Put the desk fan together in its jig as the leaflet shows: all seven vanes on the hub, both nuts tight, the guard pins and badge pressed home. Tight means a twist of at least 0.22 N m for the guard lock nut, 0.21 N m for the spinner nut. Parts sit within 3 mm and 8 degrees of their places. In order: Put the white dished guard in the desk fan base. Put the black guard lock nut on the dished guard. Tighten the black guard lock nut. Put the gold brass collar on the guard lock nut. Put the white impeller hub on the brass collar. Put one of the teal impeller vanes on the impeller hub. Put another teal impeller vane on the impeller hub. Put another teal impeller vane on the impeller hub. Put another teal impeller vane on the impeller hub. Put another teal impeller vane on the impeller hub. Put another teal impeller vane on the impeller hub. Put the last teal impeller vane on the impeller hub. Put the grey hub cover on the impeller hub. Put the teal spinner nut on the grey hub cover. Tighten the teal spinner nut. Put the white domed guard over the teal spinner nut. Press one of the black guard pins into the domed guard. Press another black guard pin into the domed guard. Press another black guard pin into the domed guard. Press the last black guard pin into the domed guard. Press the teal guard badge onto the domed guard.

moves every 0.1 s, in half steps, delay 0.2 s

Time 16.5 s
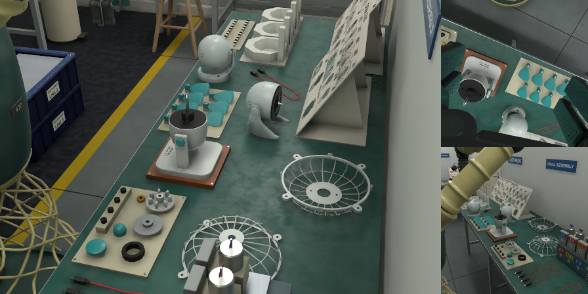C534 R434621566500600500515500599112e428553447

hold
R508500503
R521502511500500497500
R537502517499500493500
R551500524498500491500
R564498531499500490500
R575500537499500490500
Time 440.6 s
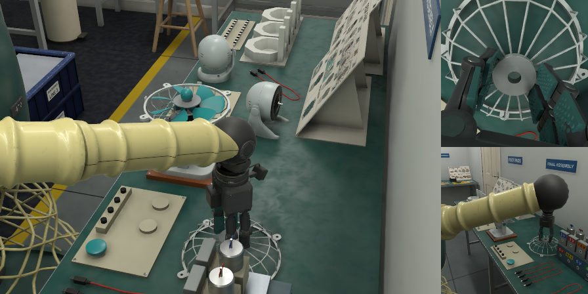C534 R505694454500600500537500407049e413596387

R501486501
R500486503
R499486501
R499486501
R499488501
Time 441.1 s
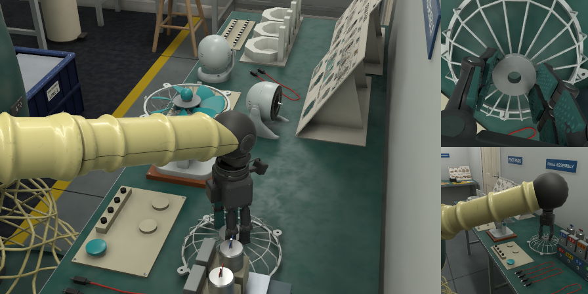C534 R505691454500600500537500407049e413594387

R499490501
hold
hold
hold
R500490503
R500480506
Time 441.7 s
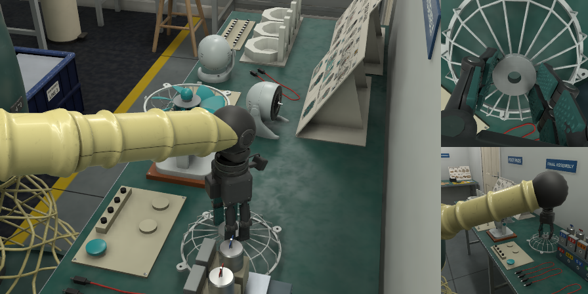C534 R505689454500600500537500407049e412593387

R500468506
R501460504
R501450504
R500442506e490484501
R498430507
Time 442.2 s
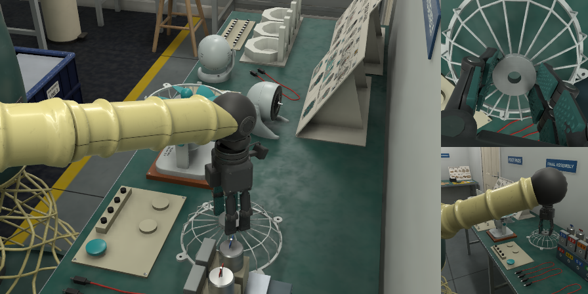C534 R505680455500600500537500407049e410590387

R497422508
R496416517
R496416525
R493416528
R490416528
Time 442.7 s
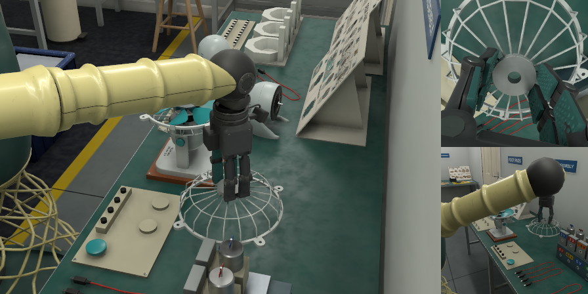C534 R504658458500600500537500407049e407582389

R486418532
R487424539
R485436552
R482452560
R478472571500498500500
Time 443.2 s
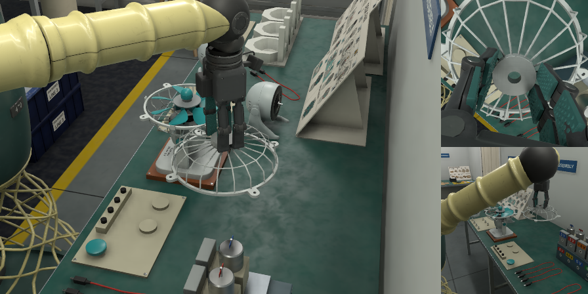C534 R500637469500600500537500407049e406571395

R475488580e521484529
R476496584
R478496585500498500500
R473498589
R469500591501498501500
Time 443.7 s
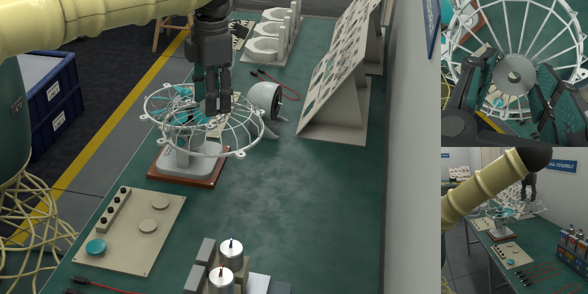C534 R494633490500600499538499407049e411565404

R468500586501498501500
R468502583
R472502582500498500500
R478500582
R478498582
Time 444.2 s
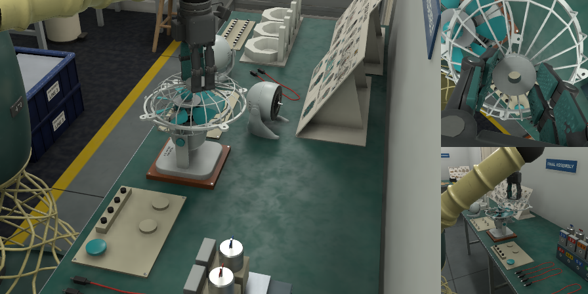C534 R486634514500600499539499408049e417559418

R477498578503498500500
R477502564
R482506549500498500500
R487510536
R492514527
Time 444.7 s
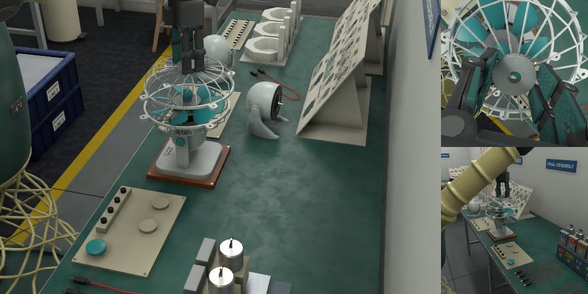C534 R480634533500600499541499409049e422555430

R497516514
R500516503
R500510500
hold
hold
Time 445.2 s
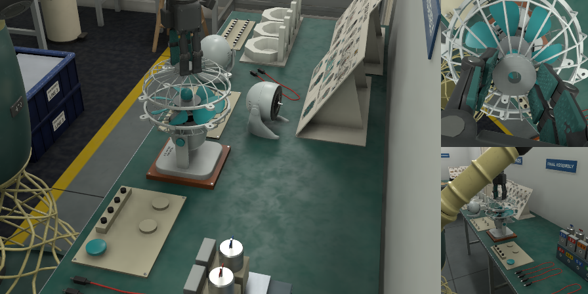C534 R479638536500600499541499409049e424555433

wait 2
R500504500
R499508501
R500512500
R500514500
R500516500
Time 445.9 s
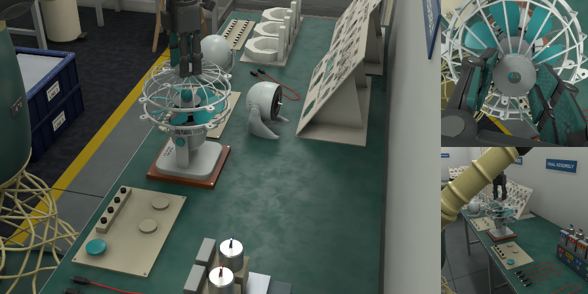C534 R479640536500600499541499409049e425556433

R500518500
R499518501
R499518501
R500514500
R500510500
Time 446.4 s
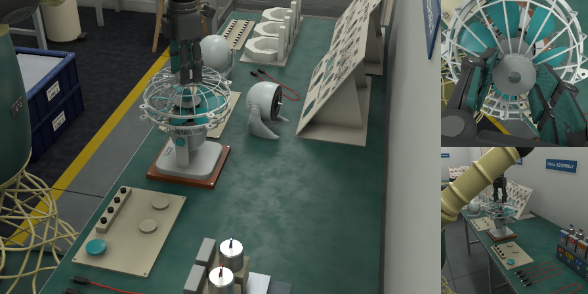C534 R479644536500600499541499409049e426557433

R499506501
hold
R501500501
R501500501
hold
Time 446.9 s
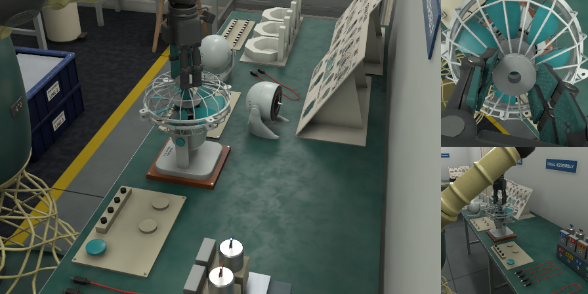C534 R479647536500600499541499409049e427558433

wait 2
R497500500
R496500498
R499502499
R500504500
hold
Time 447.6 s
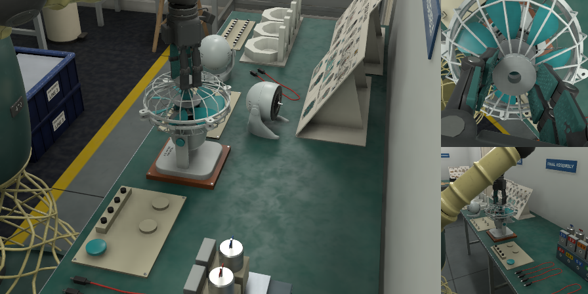C534 R479647536500600499541499409049e427558433

R500502500
R500502500
R500504503
R500504503
R500504500
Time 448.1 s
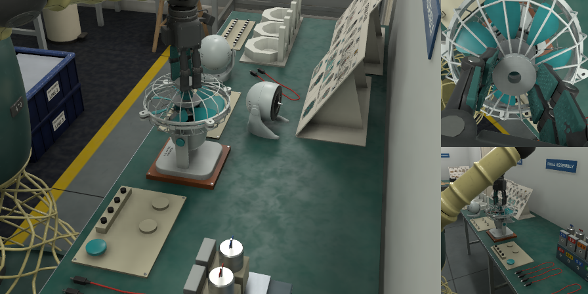C534 R479648536500600499541499409049e427558433

R499504499
R500504500
hold
R501504501
hold
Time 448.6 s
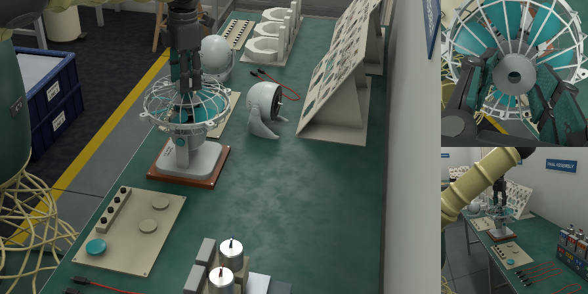C534 R479649536500600500541500409049e427559433

R500500500500500500500
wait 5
R501500501500500500514
R501500501500500500513
hold
hold
hold
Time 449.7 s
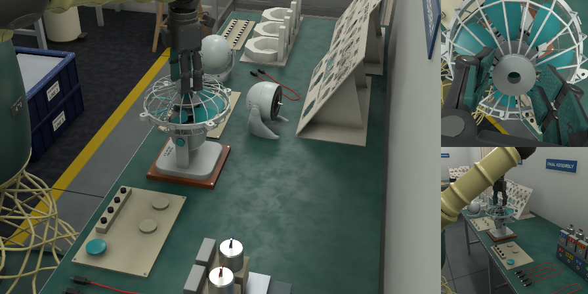C534 R479649536500600500541500409062e428559433

hold
R499486499
R497472497
R492462494
R487464485500504500493
R472480466500510500500
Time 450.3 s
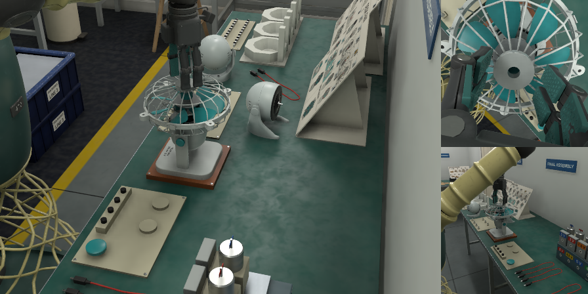C534 R478644536500600500541500409062e425557432

R457496447500514500491
R447504432500516500500
R442508428500516500492
R441508429499518501500
R441508429499518501493
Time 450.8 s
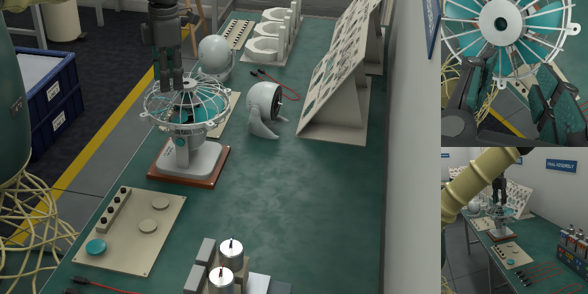C534 R468642523500600500530500405046e416554422

R441510429500518500500
R443510425500518500493
R444506424499518501500
R447506427499518501495
R451518431499518501500e441528438
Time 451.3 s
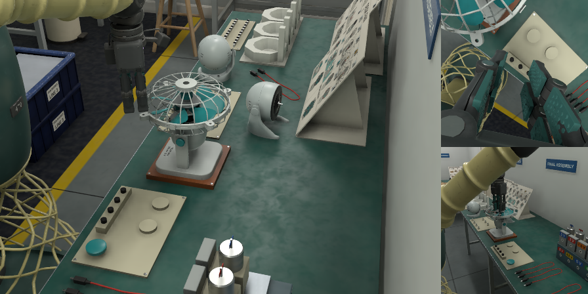C534 R451645501501600500512500401029e394556399

R452536438499518501500
R458558451499520501500
R464572463499522501500
R466580466499522501500
R468580462500520500500
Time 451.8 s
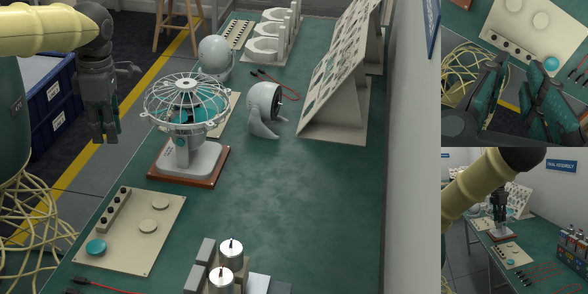C534 R439655486501600500495500400025e382563387

R469578460500520500500e487542468
R472576466499520501500e494540473
R484578479499514501500e513532485
R495576491
R500546497500502500500
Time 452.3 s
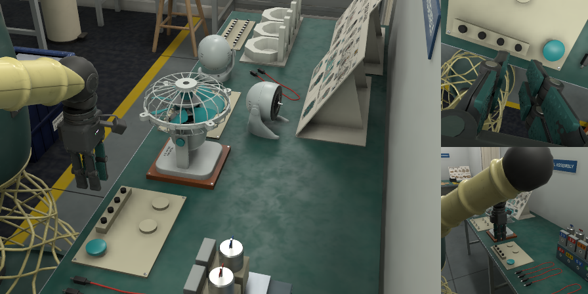C534 R431680476500600500475500403025e380574378

hold
hold
hold
hold
R500500500
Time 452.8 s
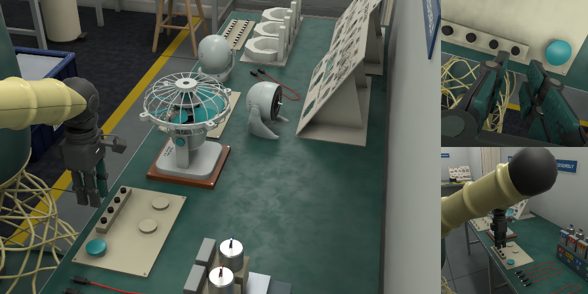C534 R430685475500600500474500403025e383576378

hold
R499504501
R501510501
R501514501
R500518503
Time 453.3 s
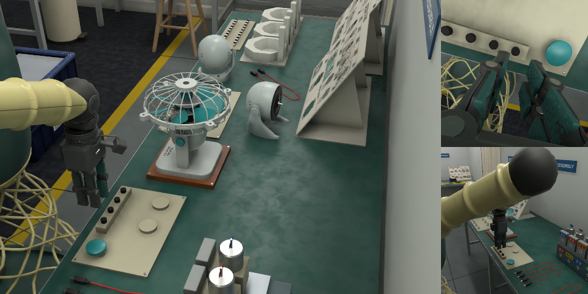C534 R431687475500600500474500403025e384577378

R500520503
R500518503
R500518503
R500516503
R501514501
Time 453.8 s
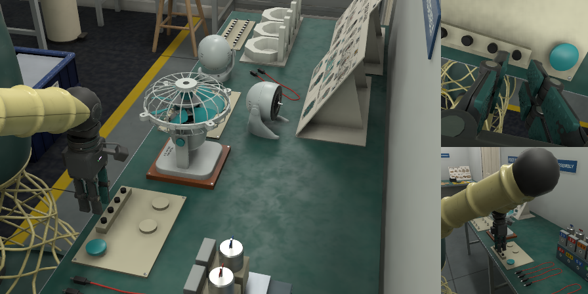C534 R431691476499600500474500403025e387578379

R500510500
hold
hold
hold
hold
hold
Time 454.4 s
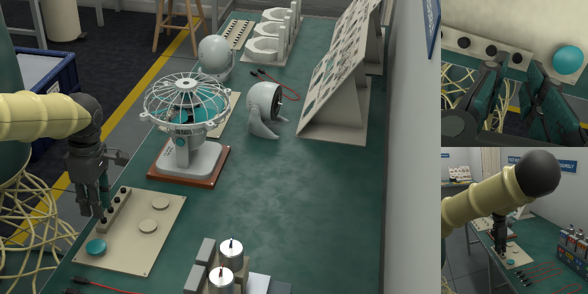C534 R431694476500600500474500403025e389579379

hold
R500500500499500501500
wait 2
R501500501
R504500502 B498500500
R510500499 B496500500
R514498498 B493500500
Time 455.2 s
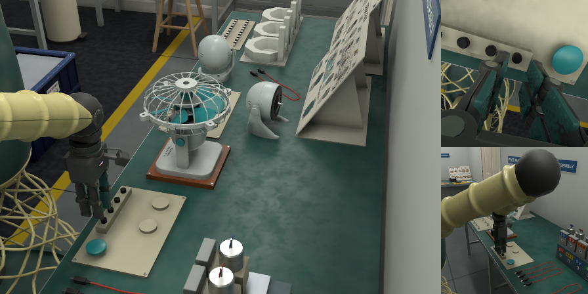C534 R431694476499600500474499403025e389578380

R520498498 B490500500
R523500498 B488500501
R524500497 B487500501
R527500497 B486500500
R527498497 B486500500
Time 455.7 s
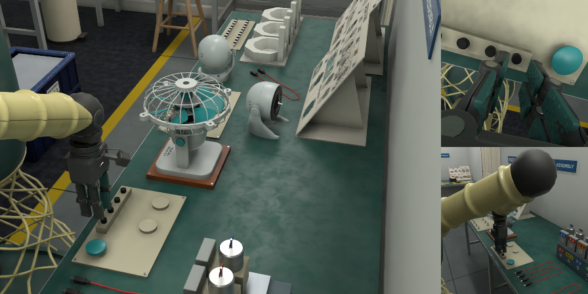C534 R431694476499600500474499403025e385578382

R526498498 B487500500
R523500498e506508497 B488500500
R519500497e503508497 B490500500
R513500496 B493500500
R508500500 B496500500
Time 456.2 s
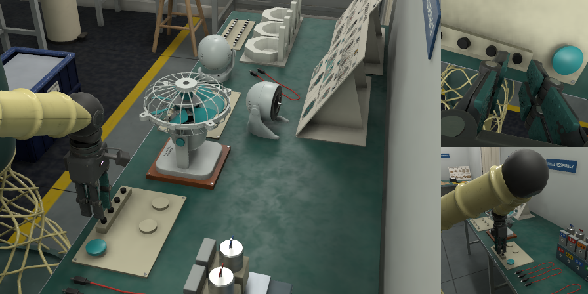C534 R431694476499600500474499403025e381579383

hold
hold
hold
hold
R499504501
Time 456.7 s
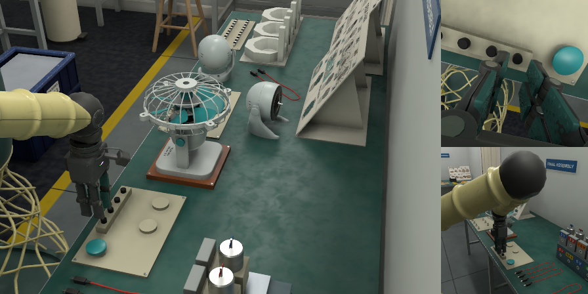C534 R431694476499600500474499403025e380579384

R499508501
R497508500
R496508501
R496510501501500499500
R496512501
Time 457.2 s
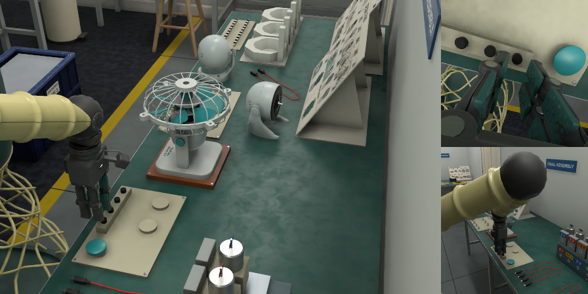C534 R430696476499600500474499403025e381580384

R497510500
R499510501
R500512503499500499500
R499512501
R499510501
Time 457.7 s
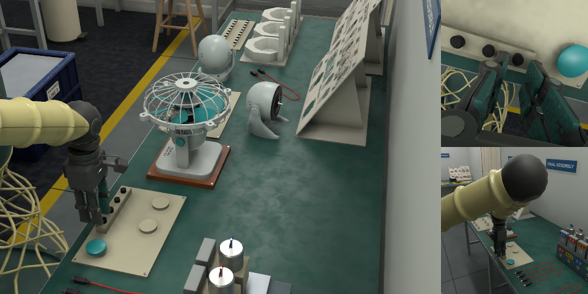C534 R430699476500600500474500403025e382581384

R500508500
hold
hold
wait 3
R500498503
hold
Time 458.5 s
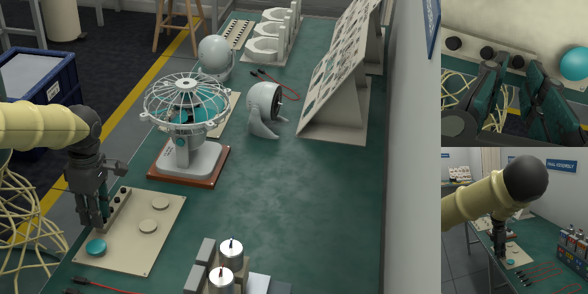C534 R430701476500600500474500403025e383582384

hold
hold
R500500500500500500492
hold
R501500501
hold
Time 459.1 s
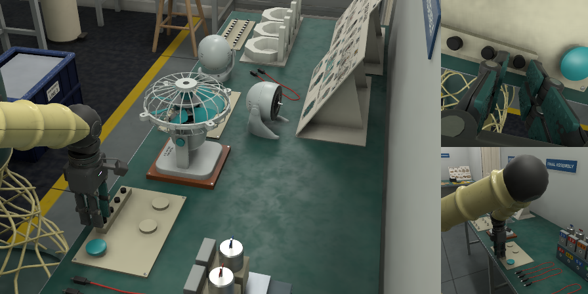C534 R430701476500600500474500403021e383581384

R500500500500500500493
hold
hold
hold
R501500501500500500493
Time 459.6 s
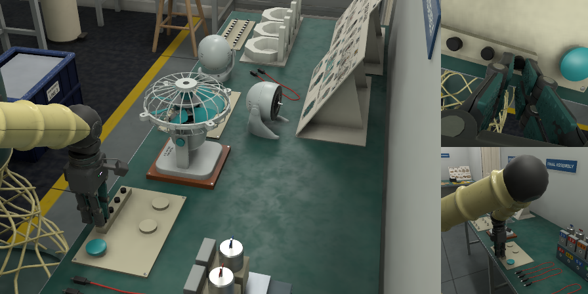C534 R430701476500600500474500403013e383582384

R501500501500500500493
R500500500500500500493
hold
R499500501
hold
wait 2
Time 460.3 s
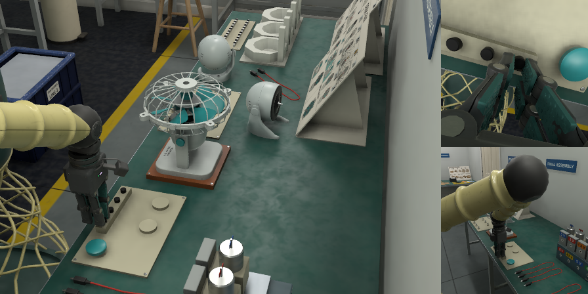C534 R430701476500600500474500403013e383582384

R500498500
R500494500
R501490501
R501488501
R501488501
R500490500
